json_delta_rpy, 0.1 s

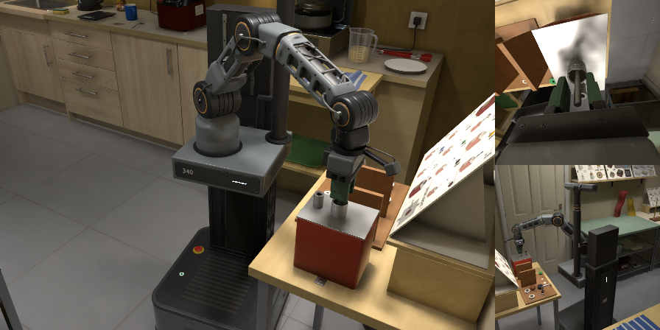R 376 439 217, 0 1 -100, 99 -16 0, 28. Base. Camera 1191 515 748, -81 -29 -51, -35 94 1

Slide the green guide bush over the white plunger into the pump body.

{"arm": {"position": {"x": -2.3, "y": -2.2, "z": 16.0}, "grip": 0.51}}
